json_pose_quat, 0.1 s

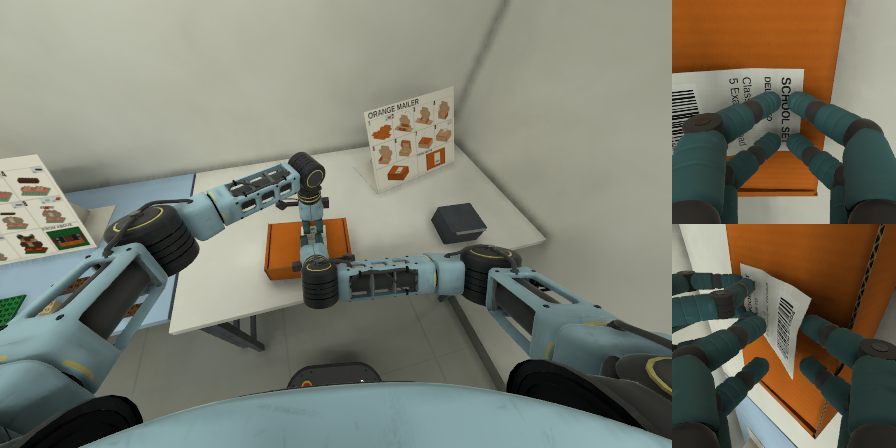R 436 38 111, 72 11 -69, -68 -7 -73, 24, tips 19 -20 131, 19 20 131, -19 20 131, -19 -20 131. L 529 35 94, 1 0 -100, 100 2 1, 4, tips 19 10 130, 19 -10 131, -19 -10 131, -19 10 130. Base. Head -4 54. Camera 123 -5 655, 59 -4 -81, -7 -100 0
{"right": {"position": [0.436, 0.038, 0.111], "rotation": [0.305, -0.688, 0.609, -0.251], "gripper": 0.024, "thumb": [0.019, -0.020, 0.131], "index": [0.019, 0.020, 0.131], "middle": [-0.019, 0.020, 0.131], "ring": [-0.019, -0.020, 0.131]}, "left": {"position": [0.529, 0.035, 0.094], "rotation": [0.002, 0.699, 0.715, 0.002], "gripper": 0.004, "thumb": [0.019, 0.010, 0.130], "index": [0.019, -0.010, 0.131], "middle": [-0.019, -0.010, 0.131], "ring": [-0.019, 0.010, 0.130]}, "base": [0.000, 0.000, 0.000], "head": [-0.070, 0.937]}

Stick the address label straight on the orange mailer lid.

{"right": {"position": [0.439, 0.038, 0.108], "rotation": [0.259, -0.705, 0.629, -0.202], "gripper": 0.025}, "left": {"position": [0.528, 0.035, 0.082], "rotation": [-0.001, 0.699, 0.716, 0.000], "gripper": 0.003, "thumb": [0.019, 0.010, 0.131], "index": [0.019, -0.008, 0.130], "middle": [-0.019, -0.008, 0.131], "ring": [-0.019, 0.009, 0.131]}}
